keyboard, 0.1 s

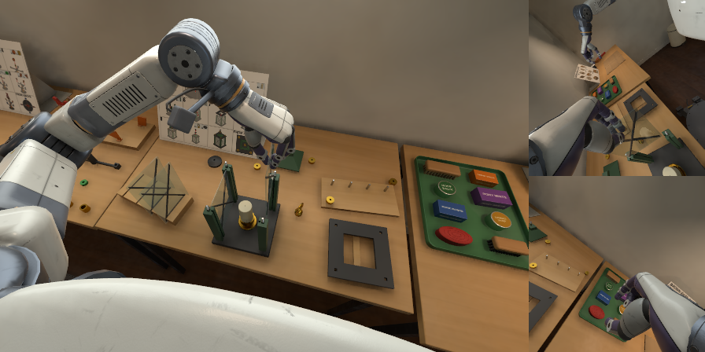R 482 348 186, 0 100 0, 26 0 97, 22, tips 15 21 124, 15 73 125, 6 43 74, -10 40 66, -21 40 59. L 14 349 280, 7 100 0, -98 7 21, 0, tips 14 -39 124, 22 -51 126, 3 -50 123, -10 -43 56, -22 -41 51. Base. Head 14 55. Camera 1454, 0 82 57, 100 0 0

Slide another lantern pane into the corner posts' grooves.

R> x1
